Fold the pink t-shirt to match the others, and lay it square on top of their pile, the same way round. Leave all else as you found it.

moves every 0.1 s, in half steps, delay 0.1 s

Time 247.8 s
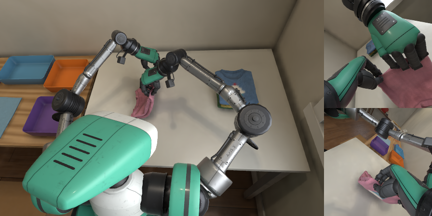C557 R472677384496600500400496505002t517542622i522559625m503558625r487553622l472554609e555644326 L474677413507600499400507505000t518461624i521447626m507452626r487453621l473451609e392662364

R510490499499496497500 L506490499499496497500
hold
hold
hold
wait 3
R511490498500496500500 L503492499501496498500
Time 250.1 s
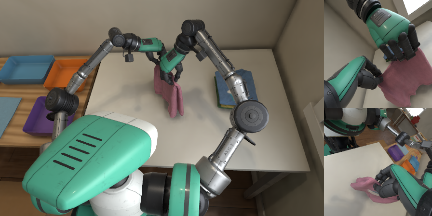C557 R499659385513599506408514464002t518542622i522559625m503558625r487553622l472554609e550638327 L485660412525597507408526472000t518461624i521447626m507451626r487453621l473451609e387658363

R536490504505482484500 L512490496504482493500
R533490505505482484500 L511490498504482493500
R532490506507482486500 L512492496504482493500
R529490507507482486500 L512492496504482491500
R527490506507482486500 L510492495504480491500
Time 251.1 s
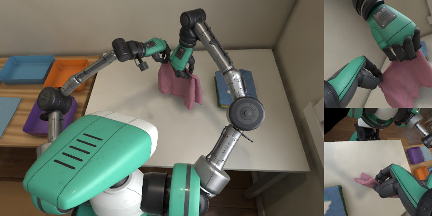C557 R513654389531591526428541444002t518542622i522559625m503558625r487554622l472554609e547633327 L491656411532592522424539448000t518461624i521447626m507451626r487453621l473451609e383654362

R517492507514486483500e502484487 L508490495507480493500
R517492507514486485500e501476479 L505490496507482493500
R514490507514486485500e502482482 L506490494507482493500
R514492507514486485500 L504492493507482493500
R513492509513486484500 L506488494509482494500
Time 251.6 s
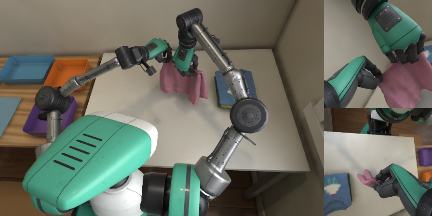C557 R517652392539582541442557442002t518542622i522559625m503558625r487554622l472554609e547629323 L493654410534588533437547438000t518461624i521447626m507451626r487453621l473451609e382652362

R514492507513486484500 L504490493509484494500
R513490506514486485500 L504490493509484494500
R512490508513486487500 L503490495507482493500
R509490508515488488500t501523489 L505488496507482493500
R509490508517490489500 L505488496509484494500
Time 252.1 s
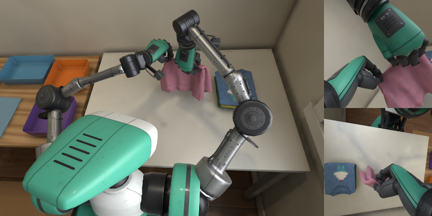C557 R521649395543570557458571444001t518542622i522559625m503558625r487553622l472554609e549627320 L494651409533583545451556433000t518461624i521447626m507451626r487453621l473451609e385650362

R510488507517490489500 L503488495508486495500
R510488507515490491500i498483494m501492496r500499500 L503488495508486495500e511486498
R507490507515490491500 L503488495508486495500
R509490508515490491500 L505486496509486497500
R507490507514492490500t501524489m501492497r500499500l500499500 L505486496509486497500
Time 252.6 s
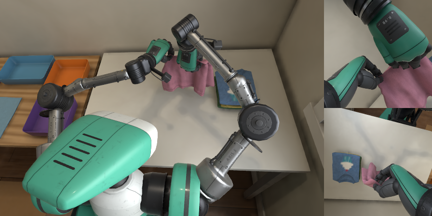C557 R523646398542558570469581451001t518541623i522558626m504558625r487553622l472554609e552627316 L495648409530578555462562432000t518461624i521447626m507451626r487453621l473451609e388647361

R507490507513492492500 L502484497508488495500
R505490508513492492500r500499500 L501486498508488495500
R505490508513492492500t501525488i497483493m501491496 L502486497508488495500
R506490506512494493500r500498499 L502488497507490497500
R506492506510494495500 L501488498506490499500
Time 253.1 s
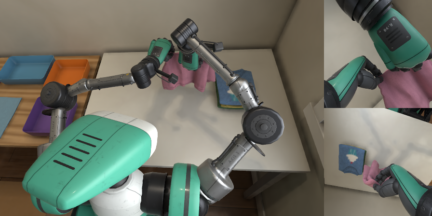C557 R524644400541547578478588459001t517542623i520558626m504557625r487552622l472554609e554627314 L496644408527573563471568433000t518461624i521448626m507451626r487453621l473451609e392646361

R504492505509494494500i500482493 L501488498506490499500
R504494505509494494500 L502490497504492498500
L501492498504496498500
R502496501
Rt501525488l500499500
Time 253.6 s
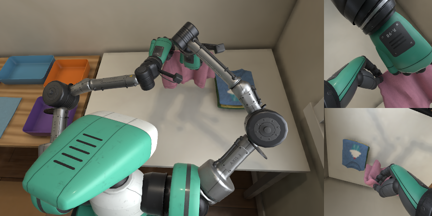C557 R525642401540541582482591463001t517541623i520558626m505557625r487551621l472554609e555627313 L496642409525571566476571434000t518461624i521448626m507451626r487453621l473451609e394645361

L498500499
hold
hold
hold
hold
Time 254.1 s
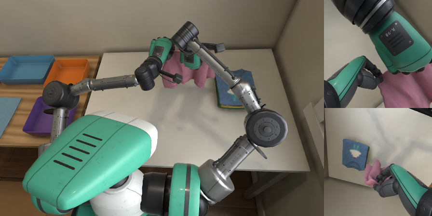C557 R525642401540541582482591463001t517541623i520558626m505557625r487551621l472553609e555627313 L496642408525571566476571434000t518461624i521448626m507451626r487453621l473451609e394645361

hold
hold
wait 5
B500499500
B502491496
B506476489
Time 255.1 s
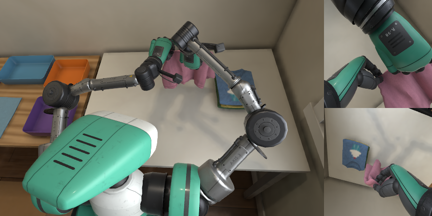C557 R525642401540541582483591463001t517541623i520558626m505557625r487551621l472553609e556627312 L497642408525571566476571434000t518461624i521448626m507451626r487453621l473451609e396645361

B509461483
B510453479
B510454480
B508464484
B504480491
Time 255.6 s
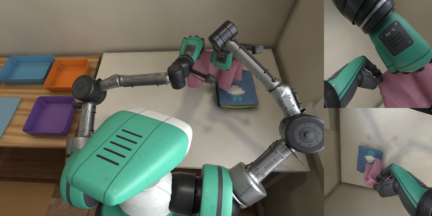C557 R556643398544542579480591464001t517541623i520558626m505557625r487551621l472553609e577627308 L527643407528571565471571435000t518461624i521447626m507451626r487453621l473451609e419645365

hold
hold
hold
hold
R506502499
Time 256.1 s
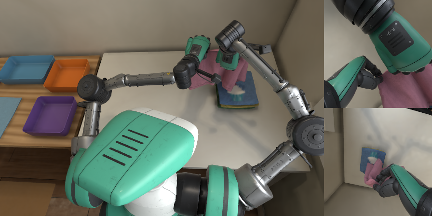C557 R558642397545541579480591464001t517541623i520558626m505557625r487551621l472553609e582627306 L530642406529571564471571435000t518461624i521447626m507451626r487453621l473451609e425645366

hold
hold
hold
hold
hold
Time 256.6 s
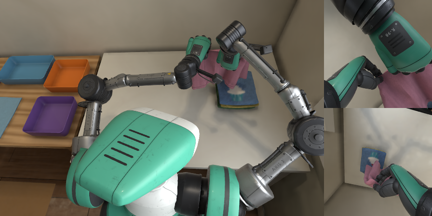C557 R559642397545541579480591464001t517541623i520558626m505557625r487551621l472553609e583627306 L531642406529571564471571436000t518461624i521448626m507451626r487453621l473451609e425645366

hold
hold
hold
hold
hold
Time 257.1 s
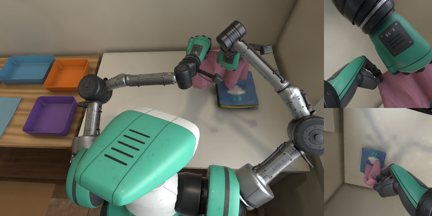C557 R559642397545541579480591464001t517541623i520558626m505557625r487551621l472553609e583627306 L531642406529571564471571436000t518461624i521447626m507451626r487453621l473451609e425645366

hold
hold
hold
hold
hold
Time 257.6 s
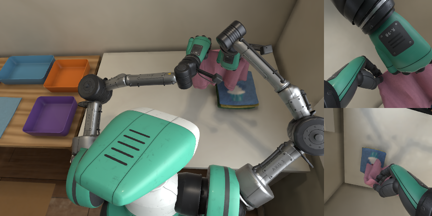C557 R559642397545541579480591464001t517541623i520558626m505557625r487551621l472553609e583627306 L531642406529571564471571436000t518461624i521447626m507451626r487453621l473451609e425645366

hold
hold
hold
hold
hold
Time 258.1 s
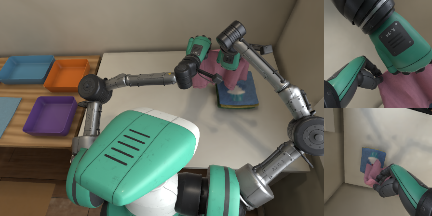C557 R559642397545541579480591464001t517541623i520558626m505557625r487551621l472553609e583627306 L531642406529571564471571436000t518461624i521447626m507451626r487453621l473451609e425645366

hold
hold
hold
hold
hold
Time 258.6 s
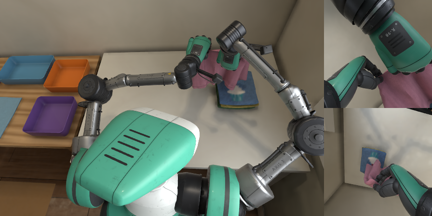C557 R559642397545541579480591464001t517541623i520558626m505557625r487551621l472553609e583627306 L531642406529571564471571436000t518461624i521448626m507451626r487453621l473451609e425645366

hold
hold
hold
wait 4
R507500504501498498500 L508498503500498500500
R515500510503496499500 L514498507503496499500
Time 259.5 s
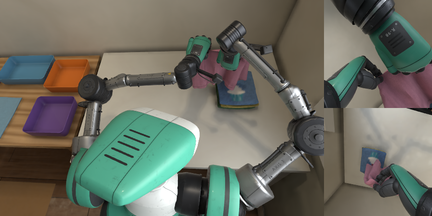C557 R559642397545541579480591464001t517541623i520558626m505557625r487551621l472553609e583627306 L531642406529571564471571436000t518461624i521447626m507451626r487453621l473451609e425645366

R522500517504496498500 L522500510503494499500
R526500519506496499500 L523500513503492499500
R526500522506494499500 L525500514504492498500
R528500523507492497500 L525498516504490498500
R529500526507492497500 L528500519504490498500
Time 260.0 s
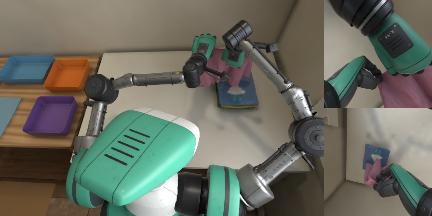C557 R564642402542538582483593467001t517541623i520558626m505557625r487551621l472553609e584629306 L536642409526569568476573436000t518461624i521448626m507451626r487453621l473451609e434645365

R529500529507492497500 L530500520506490499500
R531502530507492497500 L529500521506490499500
R530502531507492497500 L528500523506490499500e545494486
R529502533508490495500 L527500525504488498500e541486481
R526500534508490495500 L527500525504488498500e542488480
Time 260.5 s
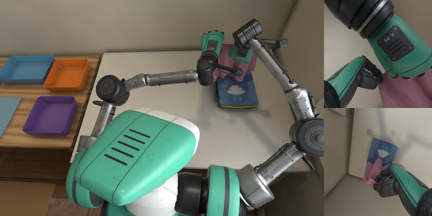C557 R571643410537532587487595470001t517541623i520558626m505557625r487551621l472553609e586632307 L543643415520566572482575436000t518461624i521448626m507451626r487453621l473451609e445643362

R526502534508492495500 L524498525506490499500
R525502535508494498500 L523500527506492499500
R521504538509494497500 L521502530506494499500
R521502538509494497500 L521502530506494499500
R519504536509494497500 L517502528508496498500
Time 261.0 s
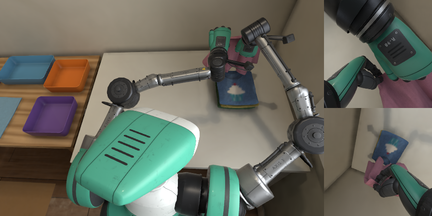C557 R577643420532525591492597476001t517541623i520558626m505557625r487551621l472553609e585634309 L549643423515563576488577438000t518461624i521448626m507451626r487453621l473451609e456645358

R518504535509496497500 L517504528507496497500
R516506534509496497500 L515504529506496499500
R515506531507496497500 L514504526506496499500
R515506529507496497500 L512504525
R511504527507498497500 L511506524506498499500
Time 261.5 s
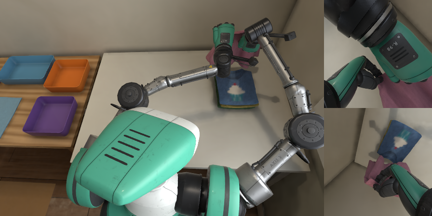C557 R582645429529518594495598483001t518541623i520558626m505557625r487551621l472553609e584636313 L553644430512559579491580441000t518461624i521448626m507451626r487453621l473451609e463648354

R508504524506498499500 L509504523
R506504520506498499500 L507502519504496498500
R504500512 L503500509
R502500504
L498498499
